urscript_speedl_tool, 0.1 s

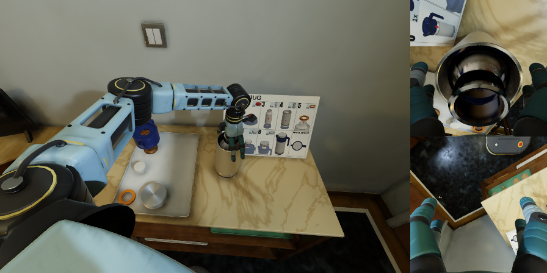R 425 318 10, 0 100 0, -83 0 56, 112, tips 19 -66 131, 19 66 131, -19 66 131, -19 -66 131. L 98 552 459, 0 100 0, 32 0 -95, 112, tips 19 76 125, 19 -76 125, -19 -76 125, -19 76 125. Base. Head 34 48. Camera 736, 0 74 67, 100 0 0

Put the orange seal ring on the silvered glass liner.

speedl(in_tool([0.000, 0.000, 0.000, 0.00, 0.00, 0.00]), a=5) # right
rq_move(0) # right
set_thumb([0.000, 0.000, 0.000]) # right
set_index([0.000, 0.000, 0.000]) # right
set_middle([0.000, 0.000, 0.000]) # right
set_ring([0.000, 0.000, 0.000]) # right
speedl(in_tool([0.001, 0.000, -0.080, 0.00, 0.00, 0.00]), a=5) # left
rq_move(3) # left
set_thumb([0.000, -0.011, 0.000]) # left
set_index([0.000, 0.000, 0.000]) # left
set_middle([0.000, 0.000, 0.000]) # left
set_ring([0.000, 0.000, 0.000]) # left
set_base([0.000, 0.000, 0.00])
set_head([0.00, 0.00])
